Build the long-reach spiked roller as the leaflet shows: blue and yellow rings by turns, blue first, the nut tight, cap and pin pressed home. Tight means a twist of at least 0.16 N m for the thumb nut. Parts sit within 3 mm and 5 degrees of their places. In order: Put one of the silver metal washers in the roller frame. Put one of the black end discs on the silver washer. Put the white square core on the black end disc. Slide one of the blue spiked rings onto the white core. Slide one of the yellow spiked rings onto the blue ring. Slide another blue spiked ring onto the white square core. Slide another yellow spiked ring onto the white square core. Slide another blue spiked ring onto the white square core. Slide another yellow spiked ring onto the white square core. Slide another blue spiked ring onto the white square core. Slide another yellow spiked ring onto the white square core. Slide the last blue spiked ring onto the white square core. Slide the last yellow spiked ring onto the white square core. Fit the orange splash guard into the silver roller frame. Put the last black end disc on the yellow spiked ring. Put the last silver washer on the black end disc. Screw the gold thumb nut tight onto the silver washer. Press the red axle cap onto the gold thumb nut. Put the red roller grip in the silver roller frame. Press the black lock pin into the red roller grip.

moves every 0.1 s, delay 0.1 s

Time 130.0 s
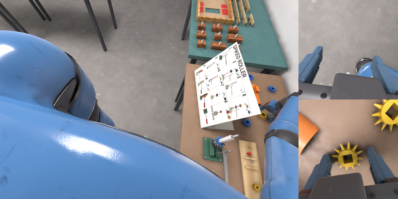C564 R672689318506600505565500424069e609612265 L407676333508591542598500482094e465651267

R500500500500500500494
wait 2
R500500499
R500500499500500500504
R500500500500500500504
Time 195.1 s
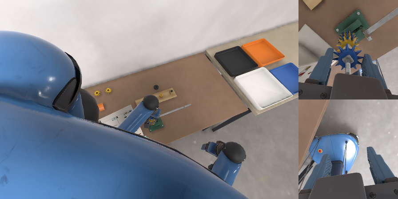C564 R581690267506599511589500453069e538648193 L502695317503600508590500456055e445649257

L500505500
L500506500
L500505500
L500505500
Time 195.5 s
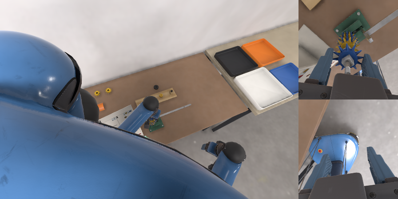C564 R581690267506599511589500453069e538648193 L502698317503600508590500456055e444649257

L500505500
L500505500
L500504500
hold
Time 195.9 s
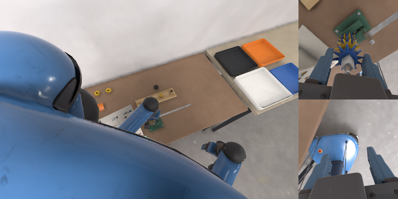C564 R581690267506599511589500453069e538648193 L502700317503600508590500456055e444649256

hold
L500499500500500500514
hold
hold
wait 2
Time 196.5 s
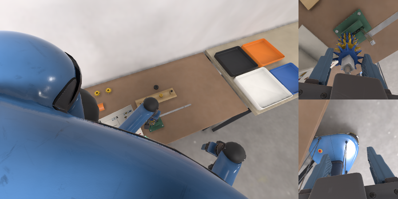C564 R581690267506599511589500453069e538648193 L502700317503600508590500456059e444649256

hold
hold
hold
L504492507
L507484515
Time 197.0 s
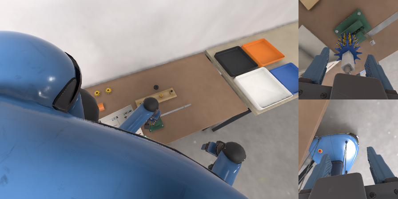C564 R581690267506599511589500453069e538648193 L502700318503600508590500456069e445650258

L506480524
L502479531501501500500
L494483535501502500500
L487488538501502499500
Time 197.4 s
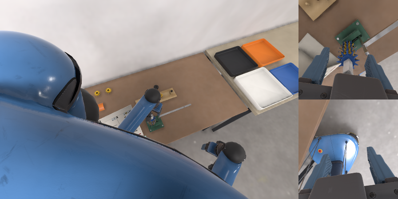C564 R581690267506599511589500453069e538648193 L504691329504600508589500455069e454651265

L483491539502503499500
L482491539503503500500
L482491539502503500500
L481491538502503499500
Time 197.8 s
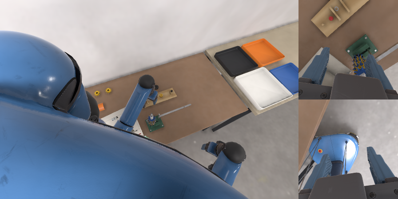C564 R581690267506599511589500453069e538648193 L497687347506599510587500451069e460652274

L478495535
L474499530501501500500
L468503525
L464506521500501501500
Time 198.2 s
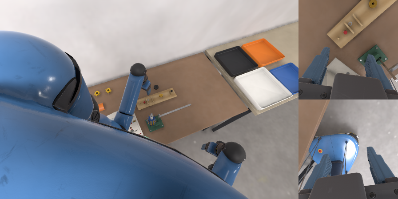C564 R581690267506599511589500453069e538648192 L486685361507599511586499449069e461651282

L462508519
L461509518500501501500
L461509519
L462509519500501501500
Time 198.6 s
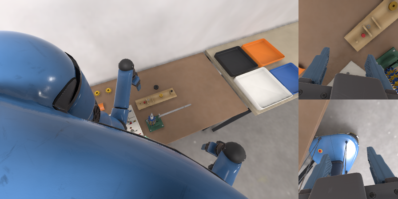C564 R581690267506599511589500453069e538648193 L469689370507599511585500447069e459650288

L462509519
L461509518499500501500
L461508518
L462509518500501501500
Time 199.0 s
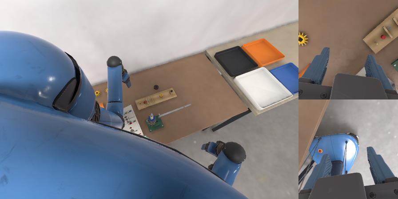C564 R581690267506599511589500453069e538648193 L451693378507599509585499447069e455648296

L463512517
L464516515
L465522511500500501500
L467526509
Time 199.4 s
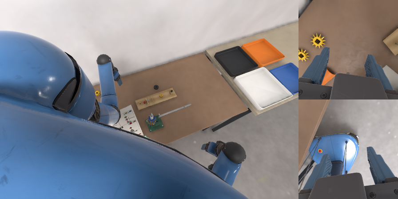C564 R581690267506599511589500453069e538648193 L435700386506599509584500446069e450645304

L468528508499501501500
L469529507
L469529507500500501500
L471529507
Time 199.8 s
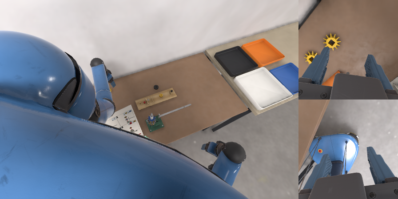C564 R581690267506599511589500453069e538648193 L420713389506600507583499445069e443640312

L478528505500500501500
L485526504
L492522503
L498517501
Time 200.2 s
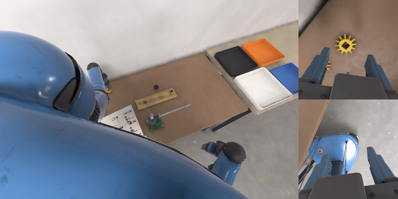C564 R581690267506599511589500453069e538648193 L411725391505600507583499445069e437634321

L501510500e497492508
hold
hold
hold
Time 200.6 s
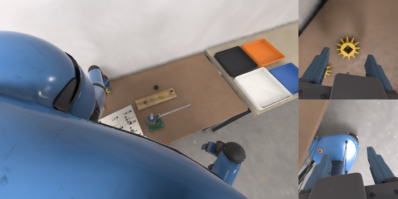C564 R581691267506599511589500453069e538648193 L411729391505600507583500445069e436632323

R500500500 L500500500
R500505500e500505500 L500505500e500505500
R500513500e500513500 L500513500e500514500
R500520500e500519500 L500520500e500519500
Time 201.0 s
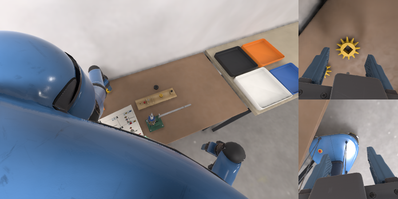C564 R581691267506599511589500453069e538649193 L411729391505600508583500445069e436633323

R500522500e500521500 L500522500e499519502
R500520500e500520500 L499520501e500519501
R500515500e500518500 L500515500e501521497
L500506500
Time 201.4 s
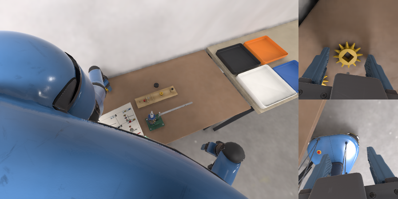C564 R581691267506599511589500453069e538648192 L411730391505600508583500445069e436633323

hold
hold
hold
hold
